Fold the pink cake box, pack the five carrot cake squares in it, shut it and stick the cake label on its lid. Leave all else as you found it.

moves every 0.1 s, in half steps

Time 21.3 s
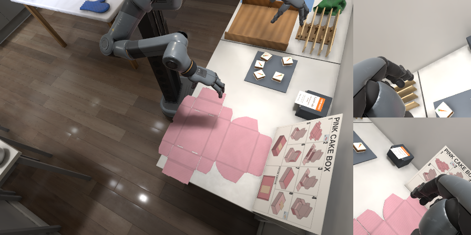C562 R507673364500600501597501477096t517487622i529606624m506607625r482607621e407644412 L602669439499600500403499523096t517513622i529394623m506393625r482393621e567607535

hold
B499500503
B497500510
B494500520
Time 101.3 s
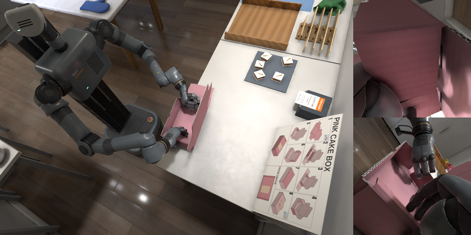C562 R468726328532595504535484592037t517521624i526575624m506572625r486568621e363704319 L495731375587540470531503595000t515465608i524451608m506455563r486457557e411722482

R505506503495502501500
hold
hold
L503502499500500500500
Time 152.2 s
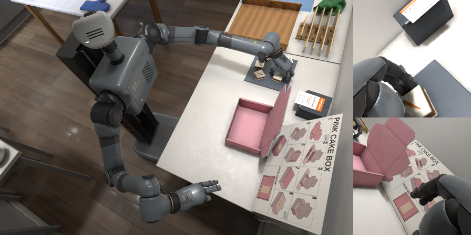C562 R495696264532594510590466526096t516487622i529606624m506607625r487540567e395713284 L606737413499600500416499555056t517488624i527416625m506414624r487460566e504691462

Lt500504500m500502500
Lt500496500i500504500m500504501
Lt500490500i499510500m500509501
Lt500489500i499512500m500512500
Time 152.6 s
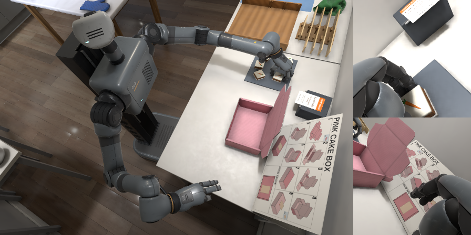C562 R494696264532594510590466526096t516487622i529606624m506607625r487540567e395713284 L606737413499600500416499555049t517485624i527420625m506419625r487460566e504691462

Lt500500499i500501500m500501500
Lt501496499i500500499m500500499r500499499
Lt501492499i500501499m500500499r500500497
Lt501493499m500503499
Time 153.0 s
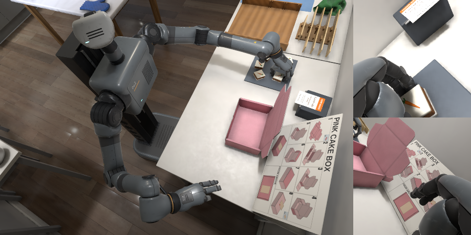C562 R495696264532594510590466526096t516487622i529606624m506607625r487540567e395713284 L606737413499600500416499555045t517483623i526422624m506421624r487460564e504691462

Lt500493499i500505500m500505499r500500497
Lr500500497
Lr500500497
Lr500500497
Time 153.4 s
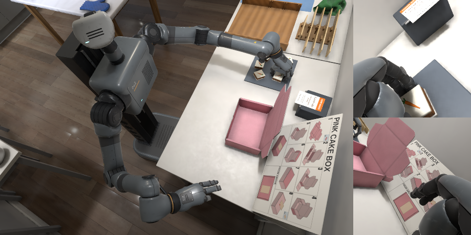C562 R495696264532594510590466526096t516487622i529606624m506607625r487540567e395713284 L606737413499600500416499555044t517483623i526423625m506422624r487460561e504691462

hold
Lr500499497
hold
L498484499500502500500
L496446495500506500500r500499499
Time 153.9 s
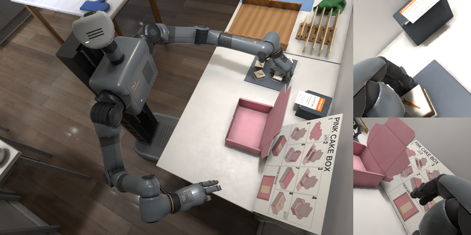C562 R495696264532594510590466526096t516487622i529606624m506607625r487540567e395713284 L606736413499600500417499555044t517483623i526423625m506422624r487459558e504691462

L482420487500520500500
L456432469500546500500
L434456454500568500500
L426468449500578500500
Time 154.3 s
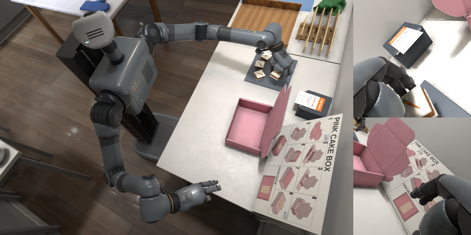C562 R494696264532594510590466526096t516487622i529606624m506607625r487540567e395713284 L597722407500600501437499578044t516483623i526423625m506422624r487458557e505687466

L423472445499582502500
L421474444501580503500
L423476438501576503500
L428480425499568502500
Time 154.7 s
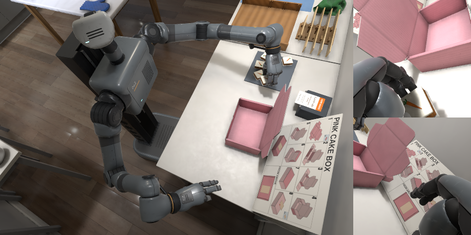C562 R495696264532594510590466526096t516487622i529606624m506607625r487540567e395713284 L580716396501600501491499600044t516483623i526423625m506422624r487458557e507685463

L440488416499556502500
L455494406499538502500
L468498397501524503500
L473504396501518503500e517488429
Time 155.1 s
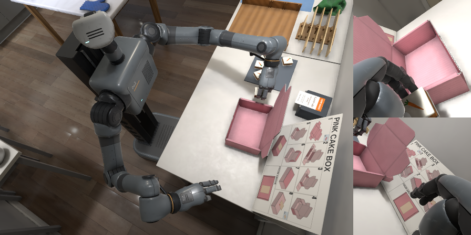C562 R495696264532594510590466526096t516487622i529606624m506607625r487540567e395713284 L570715376500600501522499598044t516483623i526423625m506422624r487458557e510684450

L475506397500516500500e511488430
L473506396498514499500e508488428
L474502399498514499500
L475500401500514500500
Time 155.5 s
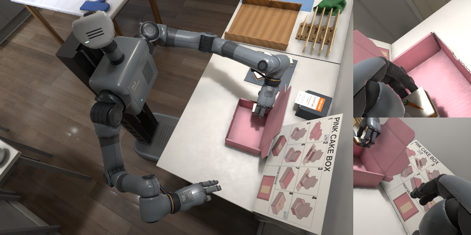C562 R494696264532594510590466526096t516487622i529606624m506607625r487540567e395713284 L564716354500600501533499594044t516483623i526423625m506422624r487458557e512681434

L476508407500512500500
L481534426498510499500
L487558451498508499500t502493500m500503500r500499499
L493576477
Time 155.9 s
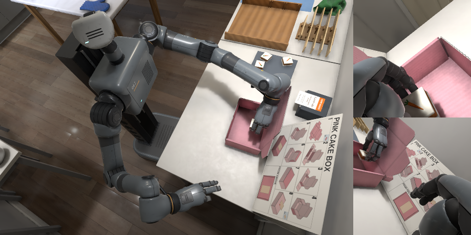C562 R494697264532594510590466526096t516487622i529606624m506607625r487540567e395713285 L560723337499600501541499591045t517483623i526423625m506422624r487458557e510679418

L500576493
L502568501
L502548501
L500522500
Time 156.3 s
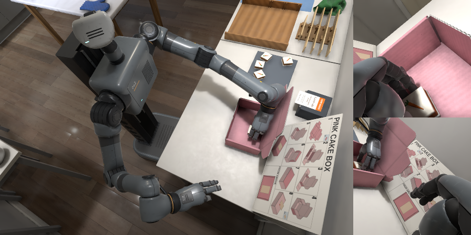C562 R495696264532594510590466526096t516487622i529606624m506607625r487540567e395713284 L560737336499600501541500591044t518483624i526423625m506423625r486457556e507682414

L500506500t500492499
hold
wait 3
L500500500
hold
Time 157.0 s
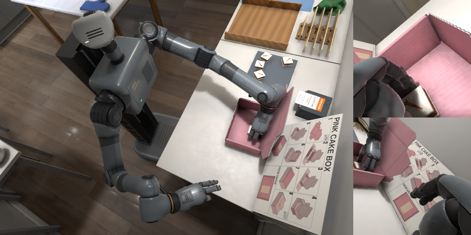C562 R494696264533594510590466526096t516487622i529606624m506607625r487540567e395713285 L560737336500600500541500591044t517483624i526423625m506423625r486457556e507682414

hold
hold
L500500500
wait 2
Lt499492499
hold
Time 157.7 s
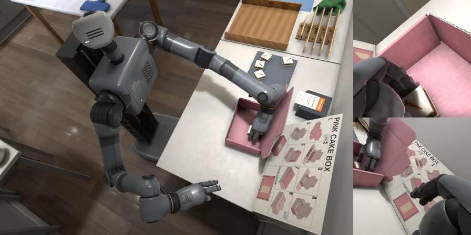C562 R494696264532594510590466526096t516487622i529606624m506607625r487540567e395713285 L560737336500600501541500591044t517483624i526423625m506423625r486457556e507682414

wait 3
Lt501494499i500503499
L502502501t500498500i500501500m500501500
L503504502t500501500i500499500m500499500
Lt500501500i500499500
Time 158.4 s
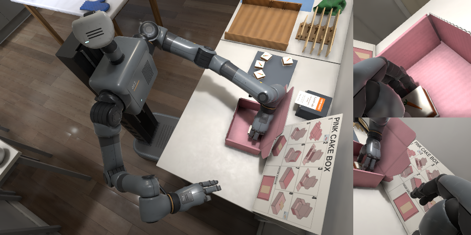C562 R494696264533594510590466526096t516487622i529606624m506607625r487540567e395713285 L560737336500600500541500591046t516484624i526422625m506422625r486457556e507682414

Lt500502500i500498500m500498500
Lt500502500i500498500m500497500
Lt500505500i500495500m500495500r500500501
L500500500t500505500r500501505
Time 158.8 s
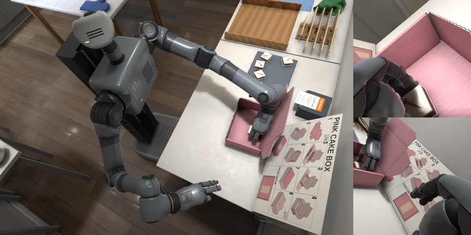C562 R494696264532594510590466526096t516487622i529606624m506607625r487540567e395713285 L560738337500600501541500591052t516487624i527419625m506418625r486457556e507682414

Lt501504500r500503506
Lr500502507
Lr500501505
Lr500500504
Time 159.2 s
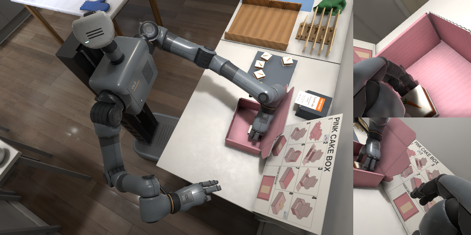C562 R494696264532594510590466526096t516487622i529606624m506607625r487540567e395713284 L560738336500600501541500591058t517490624i527416625m506416625r487460564e507682413

hold
hold
L500494500r500500501
L497458501
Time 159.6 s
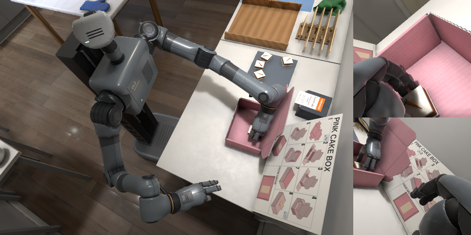C562 R495696264532594510590466526096t516487622i529606624m506607625r487540567e395713284 L560736336500600501541500591058t517490624i527416625m506416625r487460566e507682413

L496418502
L503406515501496498500
L507416535500492500500
L515448565498484499500
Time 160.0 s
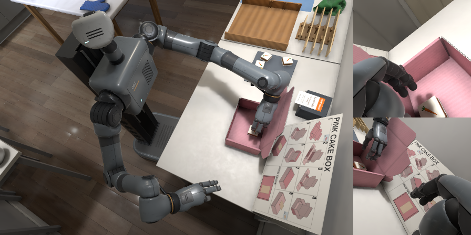C562 R494696264533594510590466526096t516487622i529606624m506607625r487540567e395713285 L561718341501600500537499593058t517490624i527416625m506416625r487460567e511680421

L523476590496476500500
L526492606497474501500
L525496608498474499500e492522600
L524496605498474499500e486516594
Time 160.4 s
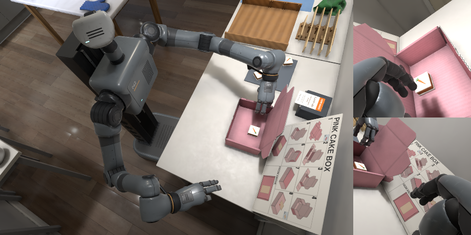C562 R495696264532594510590466526096t516487622i529606624m506607625r487540567e395713284 L567716364502600499518501598058t517490624i527416625m506416625r487460567e510686443

L525496603498474499500e481512587
L530494603497474498500
L531494604496472500500
L537498603496464500500
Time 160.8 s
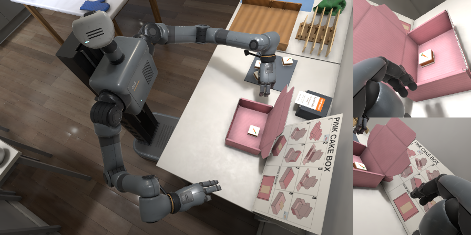C562 R495696264532594510590466526096t516487622i529606624m506607625r487540567e395713285 L574715386504600496497504600058t517490624i527416625m506416625r487460567e506688461

L543502597497454498500
L553504592495442497500
L562504588493434496500
L565506587494430494500
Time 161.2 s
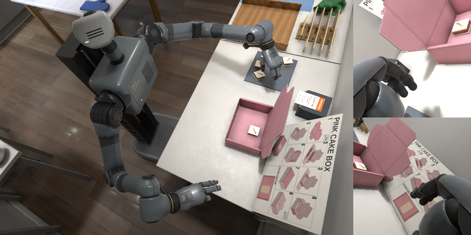C562 R494696264532594510590466526096t516487622i529606624m506607625r487540567e395713285 L586715406508600494453509588058t517490624i527416625m506416625r487460567e499690473

L566506585492428493500
L567506584492428493500
L571508584494428494500
L571508581494428494500
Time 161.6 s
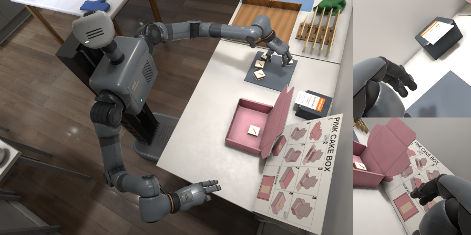C562 R494696264533594510590466526096t516487622i529606624m506607625r487540567e395713285 L602717424515599495415515551058t517490624i527416625m506416625r487460567e496692477

L570508578492428493500
L564508573494434494500
L553508564496442495500
L532504537498464496500
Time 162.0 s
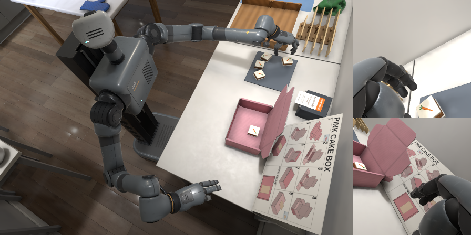C562 R495696264532594510590466526096t516487622i529606624m506607625r487540567e395713285 L615718439519598498402519507058t517490624i527416625m506416625r487460567e498694472

L512502512
L502500501
hold
hold
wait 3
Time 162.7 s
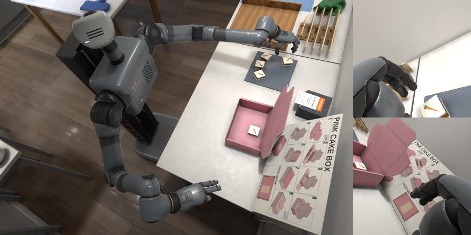C562 R494696264532594510590466526096t516487622i529606624m506607625r487540567e395713285 L616718439520598499402520505058t517490624i527416625m506416625r487460567e498694471

L498500499500498500500
hold
L500500500500500500500
hold
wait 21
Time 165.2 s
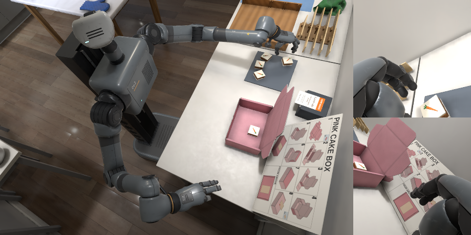C562 R494696264532594510590466526096t516487622i529606624m506607625r487540567e395713285 L616718439520598499402520504058t517490624i527416625m506416625r487460567e498694471

L523526500
L545550499500498500500
L546562497500496500500
L534560497
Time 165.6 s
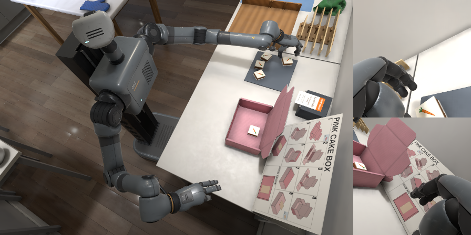C562 R495696264532594510590466526096t516487622i529606624m506607625r487540567e395713285 L623727439520598499402520503058t517490624i527416625m506416625r487460567e502694464

L514556499
L502548501
L499532502
hold
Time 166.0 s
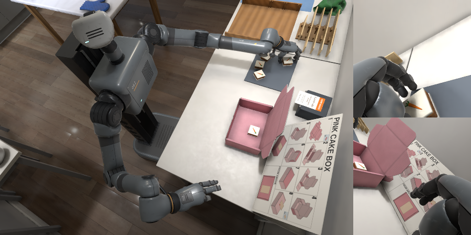C562 R494696264533594510590466526096t516487622i529606624m506607625r487540567e395713285 L625736439520598499402520503058t517490624i527416625m506416625r487460567e503695460

L500510500
hold
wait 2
Lt500497500i500504500m500504500
Lt500491500i499509500m500509500
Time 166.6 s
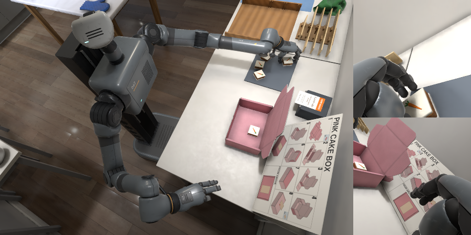C562 R494696264533594510590466526096t516487622i529606624m506607625r487540567e395713285 L625736439520598499402520503055t517490623i527418625m506418625r487460567e503695460

Lt500488500i499512500m500512500
Lt500488500i500505500m500506500
Lt501500500i500500499m500501499
Lt501496500i500502500m500502499r500500499
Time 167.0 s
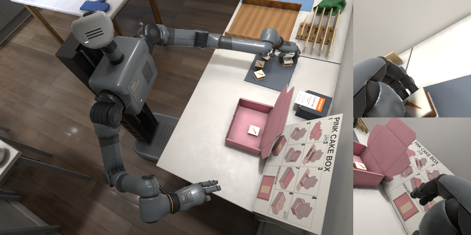C562 R494696264533594510590466526096t516487622i529606624m506607625r487540567e395713285 L625736439520598499402520503047t516486624i526423624m506423625r487460567e503695460

Lt501493499i500504499m500504498r500500497
Li500504500m500504499
Lt501491499i500505499m500505499r500500497
Lr500500497
Lr500500497
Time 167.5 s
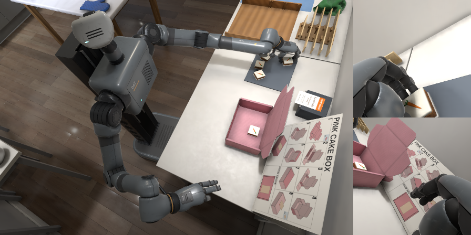C562 R494696264533594510590466526096t516487622i529606624m506607625r487540567e395713285 L625736439520598499402520503045t517485623i526424624m506424624r487460563e503695460

Li500504500r500500497
hold
Lr500499497
L500498500
L496460495500504500500
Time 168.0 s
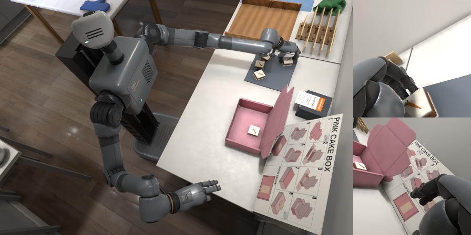C562 R494696264533594510590466526096t516487622i529606624m506607625r487540567e395713285 L625736439520598499402520503045t517485623i526424625m506424625r487459558e503695460

L488426486500514500500r500499498
L460432462500538500500e483488553
L432458439500560500500
L422476428500570500500
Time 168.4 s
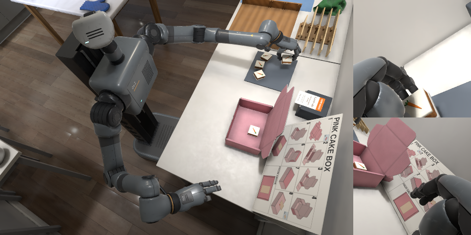C562 R494696264532594510590466526096t516487622i529606624m506607625r487540567e395713284 L616723431519598495406520528045t517485624i526424625m506424624r487458556e500693469

L421480426499572502500
L424482428499572502500
L428482430499572502500
L425482426499574502500
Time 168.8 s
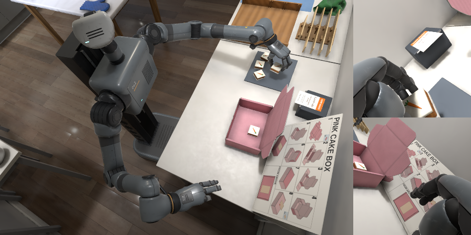C562 R494696264532594510590466526096t516487622i529606624m506607625r487540567e395713284 L599720415514598486433520572045t517485624i526424625m506424624r486458556e497692476

L425482423499574502500
L423484422499572502500
L423484422499572502500
L427486420499564502500
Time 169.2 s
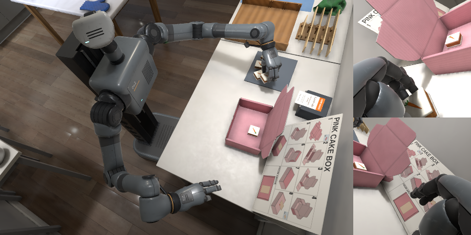C562 R495696264532594510590466526096t516487622i529606624m506607625r487540567e395713284 L582716399505598481479520596045t517485624i526424625m506424624r486458556e500691471

L433488416498556503500
L441492412499544502500
L444496406499532502500
L446500406501526503500
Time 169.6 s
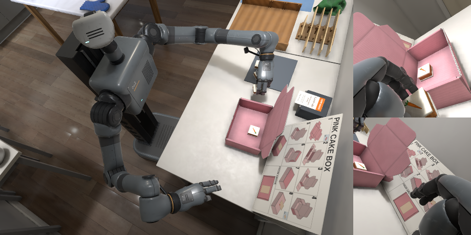C562 R495696264532594510590466526096t516487622i529606624m506607625r487540567e395713284 L568715381498598480512520597045t517485624i526424625m506424624r486458556e504691462

L447502404500524500500
L447502404500522500500t500491499r500499500
L449502405500520500500
L449502405500520500500e512494444
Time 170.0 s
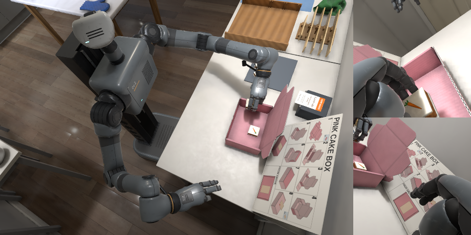C562 R495696264532594510590466526096t516487622i529606624m506607625r487540567e395713284 L556715360494598481528520594045t516485623i526424625m506424624r486457556e507692450

L451508411500520500500
L459528425498516499500
L471552446497512501500
L486572473
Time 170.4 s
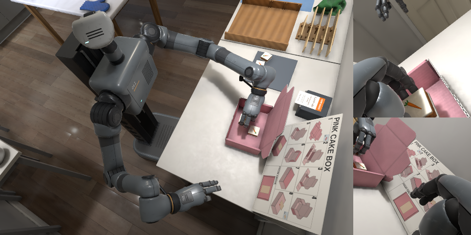C562 R494696264532594510590466526096t516487622i529606624m506607625r487540567e395713284 L547721344492598482540520589045t516485623i526424625m506424624r486457556e507693438

L494580494500502500500
L499570502
L501554503
L502528501
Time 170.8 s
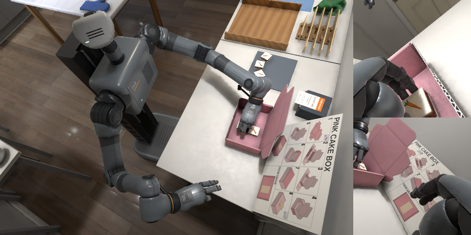C562 R495696264532594510590466526096t516487622i529606624m506607625r487540567e395713284 L547736343491598482541520589045t516485623i526424625m506424624r486457556e505698436

hold
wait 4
L500500500
hold
hold
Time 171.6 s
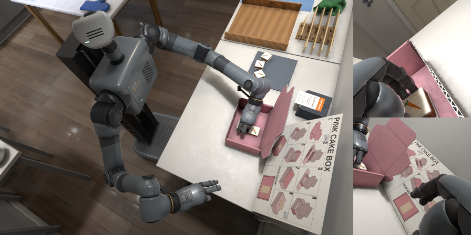C562 R494696264532594510590466526096t516487622i529606624m506607625r487540567e395713284 L547737343492598482541520589045t516485623i526424625m506424625r486457556e505698436

hold
Lt500494500i500503500m500503500
L500502500t500498500i500501500m500501500
L500504500t500501500i500499500m500499500
L500506500t500501500i500499500
Lt500502500i500498500m500498500
Lt500503500i500498500m500498500
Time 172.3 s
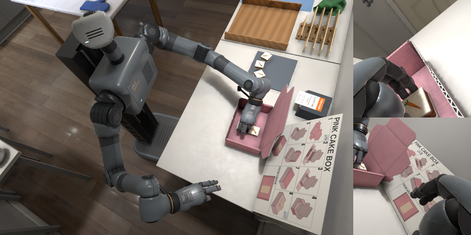C562 R494696264533594510590466526096t516487622i529606624m506607625r487540567e395713284 L547737343492598482541520589048t516486623i526422625m506422625r486457556e505698436

Lt500507500i501493500m500493500r500501502
Lt500508500i501494500m500495500r500501505
Lt501508500r500501505
Lt501508500i500499500r500501505
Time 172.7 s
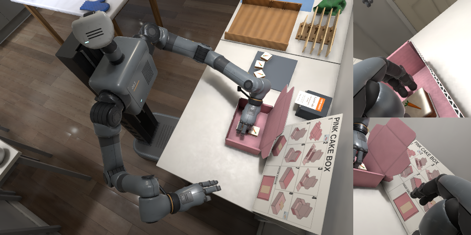C562 R494696264533594510590466526096t516487622i529606624m506607625r487540567e395713284 L547737342492598482541520589056t516488623i527416625m506416625r487458561e505698436

Lt501509500r500501505
Lr500501504
Lt500509500r500501503
L501506503
L501498503t500508500
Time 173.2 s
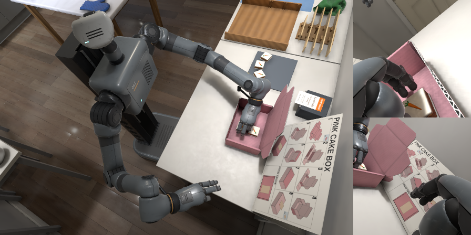C562 R494696264533594510590466526096t516487622i529606624m506607625r487540567e395713284 L546737342492598482541520589059t517491624i527416625m506416625r487460566e505698436

L502460504
L503418506
L505404515500498500500t500495500
L513414529500496500500t500494500
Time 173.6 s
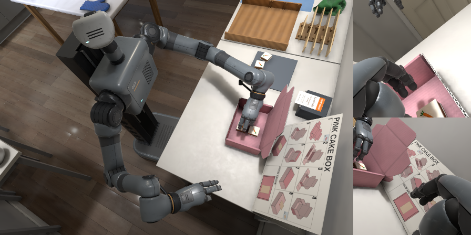C562 R495696264532594510590466526096t516487622i529606624m506607625r487540567e395713284 L547723344492598482540520589065t517497624i527416625m506416625r487460566e507694438

L530446555502492501500t500494500
L545478578503488502500
L552496589505486503500
L551496590506484501500
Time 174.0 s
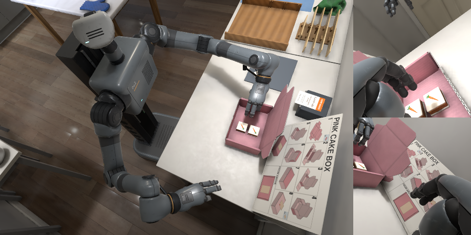C562 R495696264532594510590466526096t516487622i529606624m506607625r487540567e395713284 L556716359492598484532518593059t517491624i527416625m506416625r487460566e508691447

L549494589504484500500
L549494587504486500500e501480542
L549496587506486501500
L550496588506484501500
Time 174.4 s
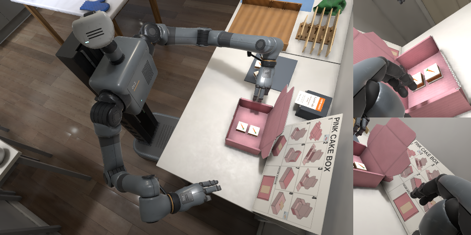C562 R494696264533594510590466526096t516487622i529606624m506607625r487540567e395713284 L566715376494599486523515596059t517491624i527416625m506416625r487460566e508688456

L545498589506480501500
L538502592509476501500
L532504595511472502500
L531504597511468502500
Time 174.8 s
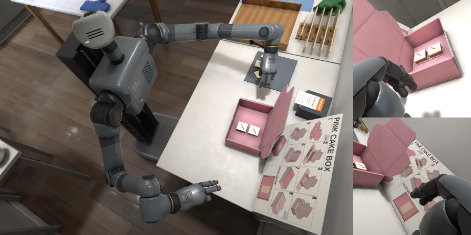C562 R494696264532594510590466526096t516487622i529606624m506607625r487540567e395713284 L576715399495599491504509600059t517491624i527416625m506416625r487460566e506686465

L528506598511464502500
L525508599513462501500
L523508599513462501500
L524506598512462503500
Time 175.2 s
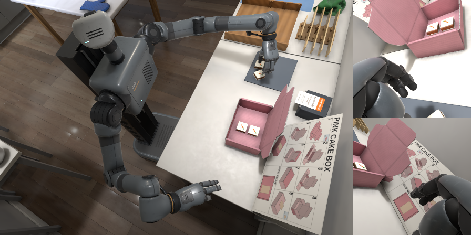C562 R494696264532594510590466526096t516487622i529606624m506607625r487540567e395713284 L582717420495600499476500597059t517491624i527416625m506416625r487460566e501685475

L525504599512462503500
L526506597513462501500e482482534
L528506595513462501500e485480529
L526506594511462502500
